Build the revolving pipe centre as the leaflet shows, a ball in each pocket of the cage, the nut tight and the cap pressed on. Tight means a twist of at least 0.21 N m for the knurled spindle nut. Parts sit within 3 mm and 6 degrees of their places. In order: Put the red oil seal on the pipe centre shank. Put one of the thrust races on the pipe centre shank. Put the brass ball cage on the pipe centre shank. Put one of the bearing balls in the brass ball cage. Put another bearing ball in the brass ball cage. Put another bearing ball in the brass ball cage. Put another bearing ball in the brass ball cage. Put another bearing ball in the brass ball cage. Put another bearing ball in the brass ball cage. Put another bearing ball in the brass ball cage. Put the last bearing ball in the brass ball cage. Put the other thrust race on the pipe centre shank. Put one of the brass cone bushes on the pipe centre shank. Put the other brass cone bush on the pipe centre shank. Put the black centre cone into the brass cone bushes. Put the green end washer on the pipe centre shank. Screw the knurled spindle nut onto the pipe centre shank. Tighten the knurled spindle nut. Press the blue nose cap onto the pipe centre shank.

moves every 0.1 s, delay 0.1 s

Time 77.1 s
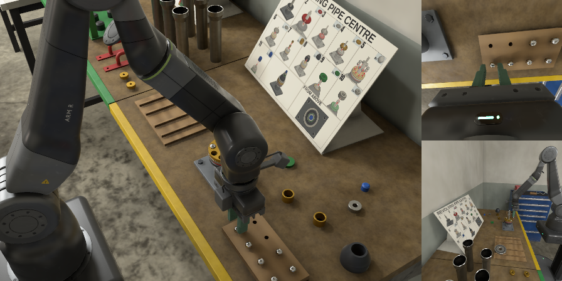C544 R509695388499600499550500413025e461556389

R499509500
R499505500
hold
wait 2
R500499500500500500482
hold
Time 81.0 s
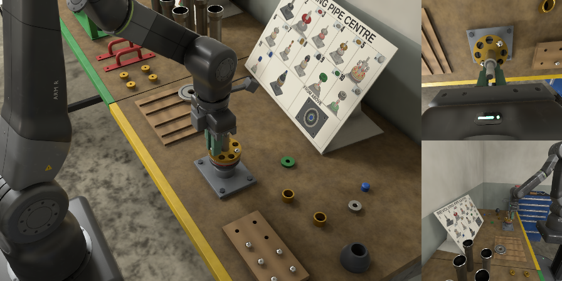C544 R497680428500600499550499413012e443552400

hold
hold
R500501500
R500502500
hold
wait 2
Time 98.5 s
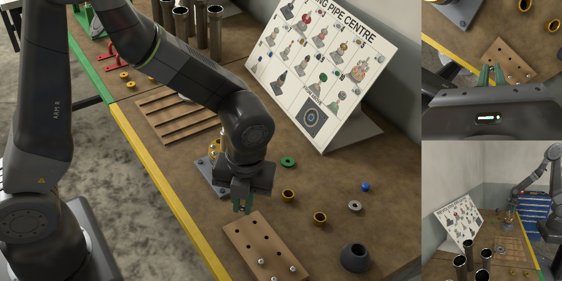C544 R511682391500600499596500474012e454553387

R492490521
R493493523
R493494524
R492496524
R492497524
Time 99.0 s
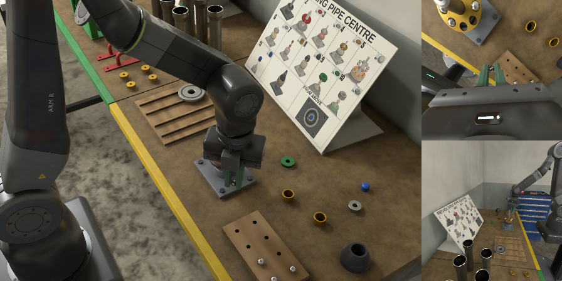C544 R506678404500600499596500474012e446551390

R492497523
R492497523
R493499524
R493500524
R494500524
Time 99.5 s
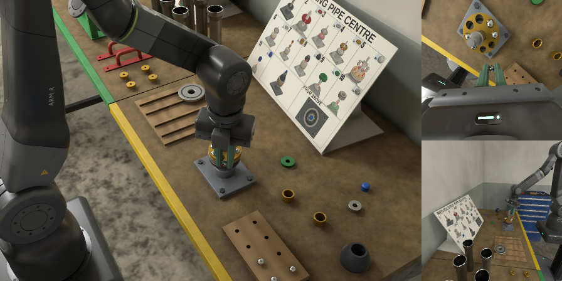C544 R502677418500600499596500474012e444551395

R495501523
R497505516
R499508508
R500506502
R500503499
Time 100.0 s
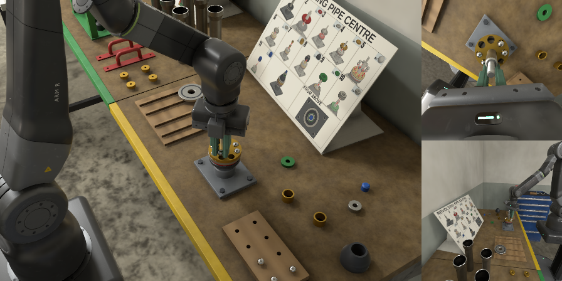C544 R501680425500600499596500474012e446552399

hold
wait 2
R500500500
R500501501
R500501501
R500500500
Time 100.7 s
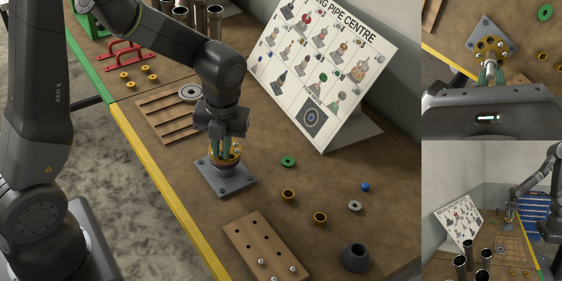C544 R501681425500600499596500474012e446553400

hold
hold
hold
hold
R499500499
hold
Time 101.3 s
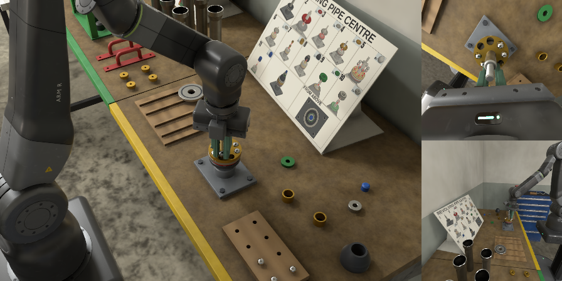C544 R501681425500600500596500474012e446553400

hold
R500500499
hold
hold
hold
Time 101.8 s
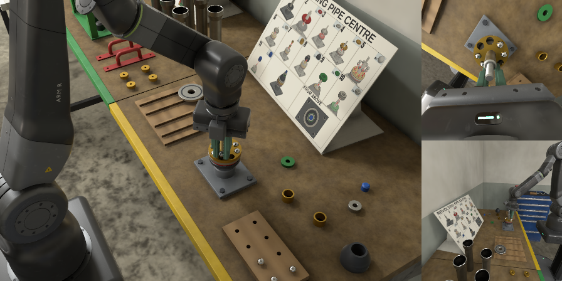C544 R501681425500600500596500474012e446553400

R499500499500500499514
R499500499500500499506
R499500500500500500500
hold
hold
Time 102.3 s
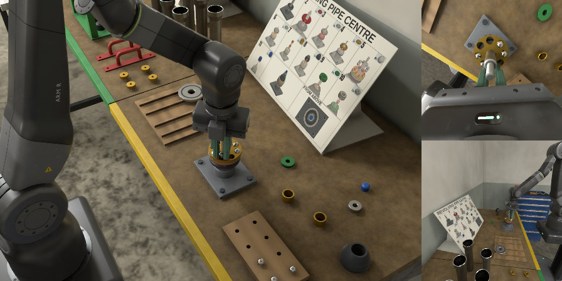C544 R501681425501600500596499474017e446553400

hold
hold
R499495498
R498490494500500500503
R500490486
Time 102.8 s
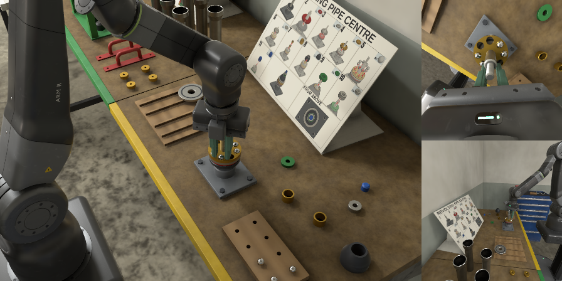C544 R501680425500600500596500474018e446552399

R503494477500500500504
R508497473
R512500473
R513502475
R513502475
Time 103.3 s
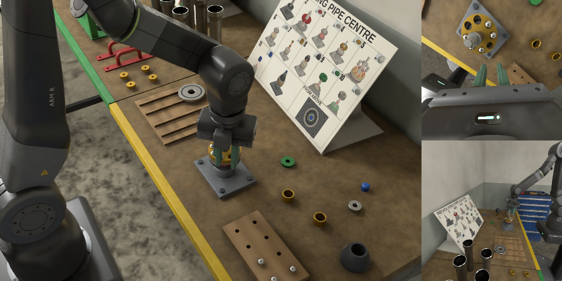C544 R505677413500600500597500474022e445551393

R513501476
R513500477499500499505
R513500477
R514501476500500500500
R514503475
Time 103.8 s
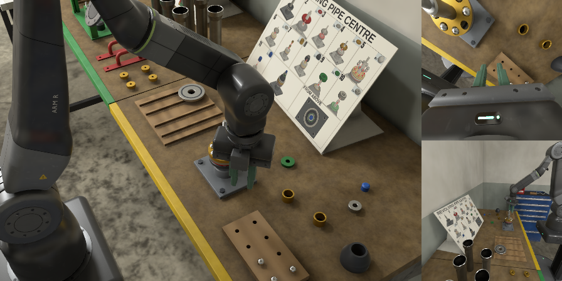C544 R512678401501600499597499474023e450552390

R514504475500500500497
R514504476
R514505476
R514506476
R514507476
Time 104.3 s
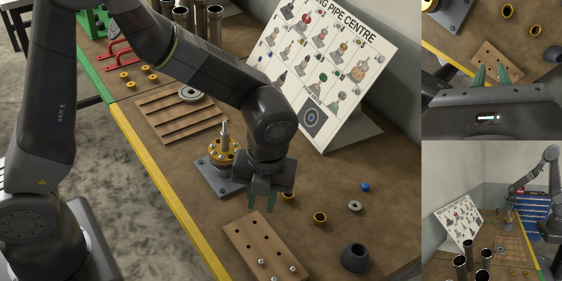C544 R522681386500600500597500474024e460555385

R514508477
R513508478
R513509478
R512510478499500499505
R512511479
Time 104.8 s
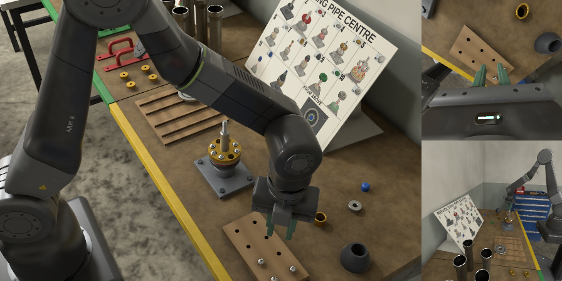C544 R529685375500600500597500474024e467559381

R511513481500500500500
R508517485
R504521490500500500497
R501518495
R500514498
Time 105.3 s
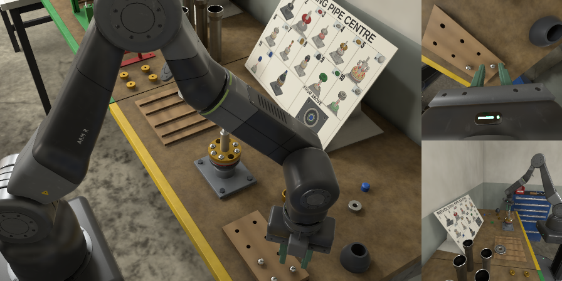C544 R535694365500600500597500474029e477565378

R499508499
R499503500
R498501500
hold
hold
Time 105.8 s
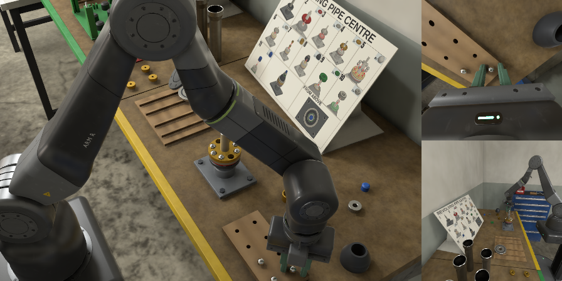C544 R535699365500600500597500474027e481567378

hold
hold
R498499500500500500481
hold
R499500500
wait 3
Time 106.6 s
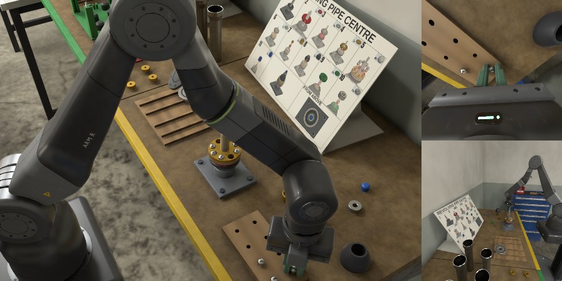C544 R535699365500600500597500474012e481567378

hold
R498500500500501500495
R498500500500501500504
R498500500500500500500
hold
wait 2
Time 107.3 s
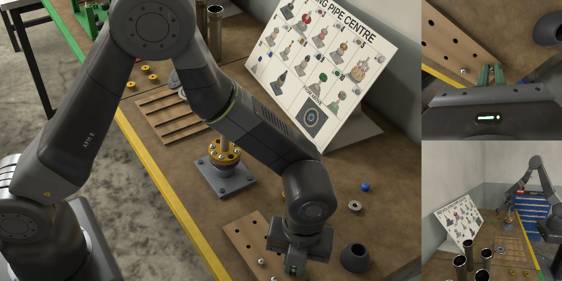C544 R535699365500600500596499474012e480567378

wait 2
R499494500
R498487501
R498481504
R498478509
R496480515
R495484519
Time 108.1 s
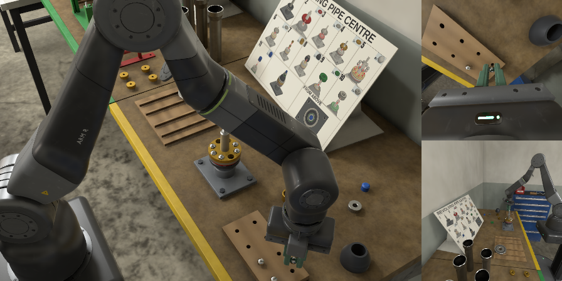C544 R535692366500600500596500474012e475563378

R494487522
R494488523
R494489523
R494490524
R493491525
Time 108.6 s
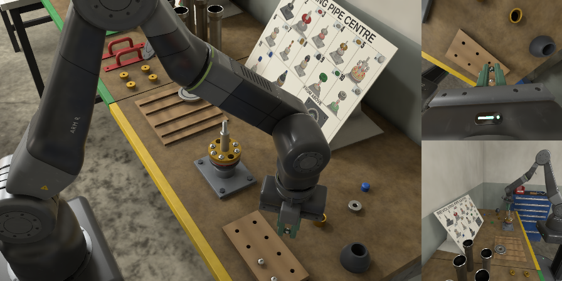C544 R532684378500600499596499474012e468559383

R493491525
R493492524
R493494523
R493494524
R493494524
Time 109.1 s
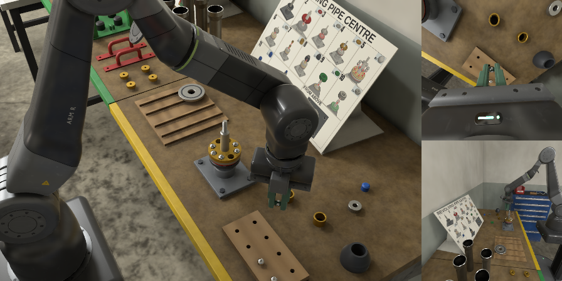C544 R528680391500600499596499474012e463557388

R492494525
R492495525
R492496524
R493496524
R493497524
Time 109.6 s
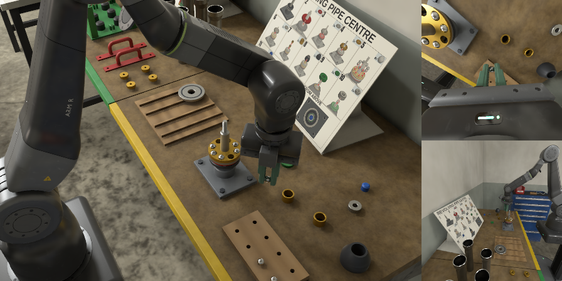C544 R524678406500600499596499474012e458556394

R493498524
R493499524
R494499524
R494499525
R494500525
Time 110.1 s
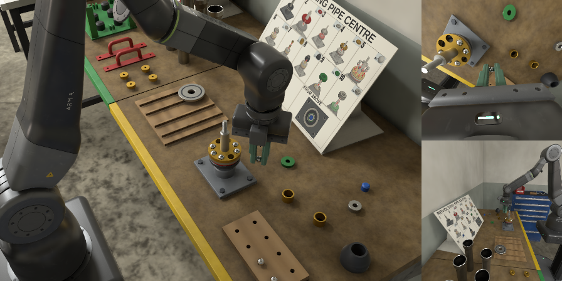C544 R521677420500600499596499474012e456556400

R494500525
R494499525
R495499525
R495500525
R492499523
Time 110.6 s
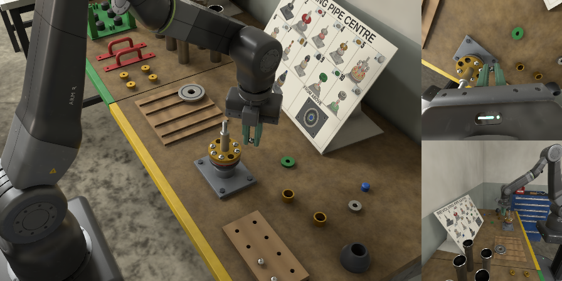C544 R518677433500600499596499474012e455557404

R488498521
R483499517
R479499510
R479500498
R482502488
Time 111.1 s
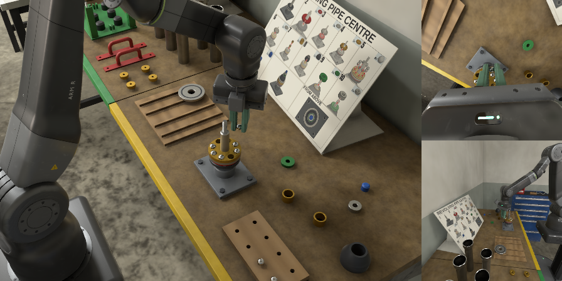C544 R510677443501600499596499474012e451557408

R488505487
R494507492
R497506497
R498503498
hold
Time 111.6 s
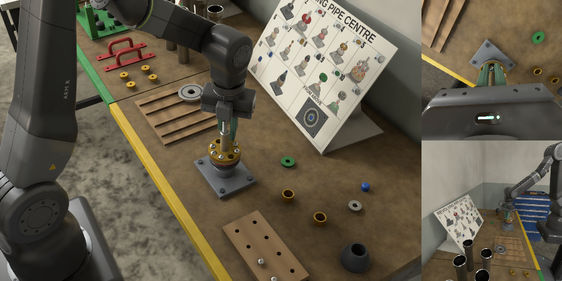C544 R505680439500600500596500474012e449555406

hold
hold
R500500500
R501500499
R501500499
hold
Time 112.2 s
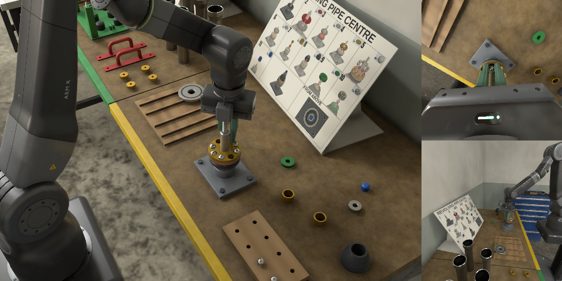C544 R505680438500600500596500474012e449556407

hold
R499500499500500500515
R499500499500500500506
hold
hold
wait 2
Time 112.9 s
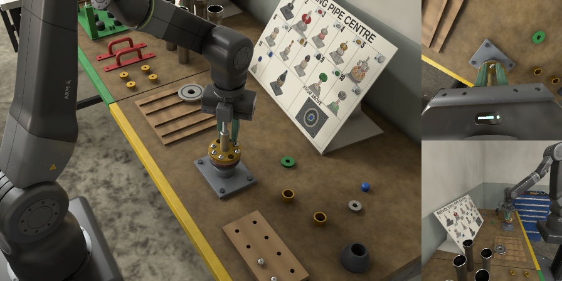C544 R505680438500600499596500474018e449556407

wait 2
R499493501
R501488504500500500505
R506489511
R513493515500500500504
R519497505
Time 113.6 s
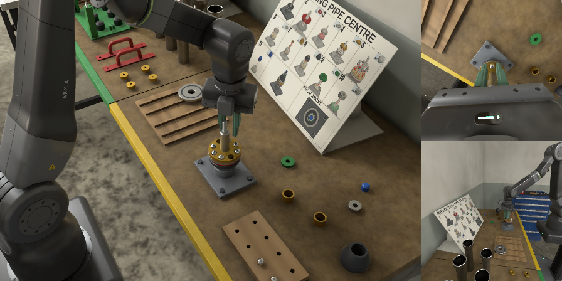C544 R507677442500600499596500474020e449556408

R522499492
R519500482
R514500478
R509500475500499499500
R505500473500498499500
